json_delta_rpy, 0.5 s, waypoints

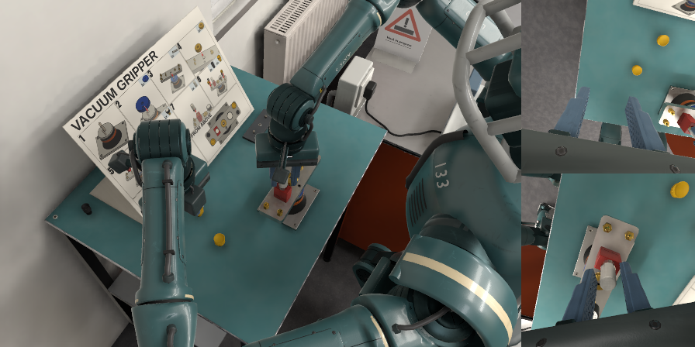R 372 66 147, 0 0 -100, 77 64 0, 29. L 434 279 222, 0 0 -100, 9 -100 0, 44. Base. Camera 121 498 892, 33 -46 -82, -81 -59 1

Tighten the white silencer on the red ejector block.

{"right": {"position": {"x": 0.0, "y": -0.1, "z": -0.3}, "rotation": {"roll": -0.1, "pitch": -0.2, "yaw": 55.9}}, "left": {"position": {"x": 0.0, "y": -0.1, "z": -0.1}}}
